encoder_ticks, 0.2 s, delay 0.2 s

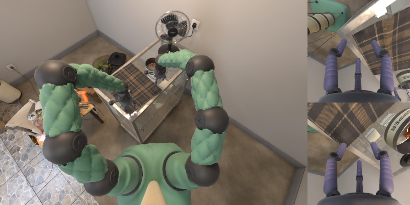R joints -6 50 19 70 -31 38 88, 661 -84 92, 17 4 -98, 84 51 17, 67. L joints -3 28 26 106 -45 29 -5, 450 141 82, -1 0 -100, 76 65 -1, 68. Torso joints 442. Camera 40 -4 925, 45 -3 -89, -7 -100 0
1976,2611,2261,2845,1693,2476,3049,67,2018,2368,2344,3251,1537,2378,1986,68,442

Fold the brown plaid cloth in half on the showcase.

1980,2617,2276,2878,1705,2538,2988,67,2013,2384,2378,3242,1474,2347,2016,68,442
